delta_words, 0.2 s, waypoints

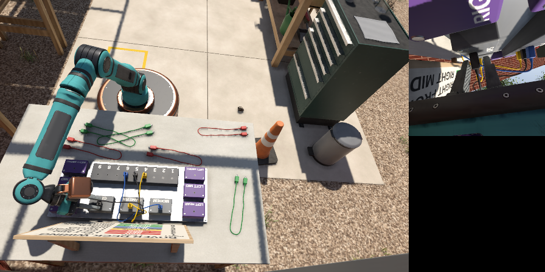R -270 977 266, 85 52 0, 0 0 100, 24. Camera 1889, 12 85 52, 99 -14 0

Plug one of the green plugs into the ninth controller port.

R left 14 up 19 tipleft 1
